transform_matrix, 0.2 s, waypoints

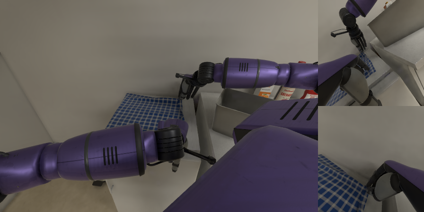R 722 -725 78, 27 7 -96, 70 -70 14, 0, tips 26 78 214, 36 99 219, 7 97 218, -22 95 213, -49 99 191. L 448 -427 18, 13 -15 -98, -63 75 -20, 121, tips 26 19 216, 26 -180 218, 11 -76 130, -17 -70 116, -37 -68 104. Head -38 34. Camera 130 -55 605, 65 -51 -57, -61 -79 1
right matrix: 0.661 0.701 0.268 0.722 0.712 -0.699 0.072 -0.725 0.238 0.143 -0.961 0.078; gripper: 0.000; thumb: 0.026 0.078 0.214; index: 0.036 0.099 0.219; middle: 0.007 0.097 0.218; ring: -0.022 0.095 0.213; little: -0.049 0.099 0.191
left matrix: -0.763 -0.632 0.132 0.448 -0.646 0.748 -0.155 -0.427 -0.001 -0.203 -0.979 0.018; gripper: 0.121; thumb: 0.026 0.019 0.216; index: 0.026 -0.180 0.218; middle: 0.011 -0.076 0.130; ring: -0.017 -0.070 0.116; little: -0.037 -0.068 0.104
head: -0.661 0.593

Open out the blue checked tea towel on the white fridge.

right matrix: 0.660 0.700 0.275 0.722 0.711 -0.699 0.073 -0.725 0.243 0.147 -0.959 0.079; thumb: 0.030 0.098 0.206; index: 0.035 0.084 0.214; middle: 0.007 0.092 0.216
left matrix: -0.763 -0.633 0.130 0.447 -0.646 0.748 -0.153 -0.427 0.000 -0.201 -0.980 0.011; index: 0.026 -0.182 0.218; ring: -0.018 -0.071 0.115
head: -0.661 0.590
